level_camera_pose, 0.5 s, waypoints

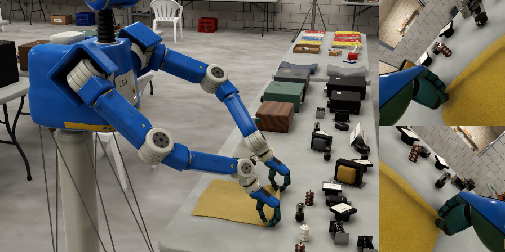R 277 916 1574, -4 100 2, 95 4 -31, 1, tips 16 43 121, 21 60 124, 4 59 124. L 362 915 1840, -1 100 10, -98 -3 21, 1, tips 16 -42 122, 21 -59 124, 4 -57 124. Base. Camera 1670, 0 33 94, 100 0 0
R569729643496600502595504469001t500500500i500500500m500500500 L590729710499600510402497521001t500500500i500500500m500500500 B500500500

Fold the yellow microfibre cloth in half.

R564719645495600502595505469000t501509497i499488496m500496499 L585719712499599510402496521000t501488495i500512495m500505498
